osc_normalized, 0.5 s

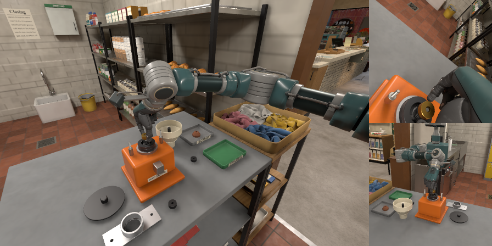R 652 43 171, 0 0 -100, 97 -26 0, 19, tips 16 23 124, 15 71 126, 7 44 70, -10 40 61, -22 40 54. Base. Camera 262 326 467, 55 -69 -48, -79 -62 -1

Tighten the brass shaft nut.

[-0.077, 0.122, 0.002, 0.000, 0.000, 0.000, 0.61, 0.000, 0.000, 0.000, 0.000, 0.000, 0.000, 0.000, 0.002, 0.012, 0.001, -0.001, 0.022, -0.002, 0.003, 0.020, 0.000, 0.000, 0.000]
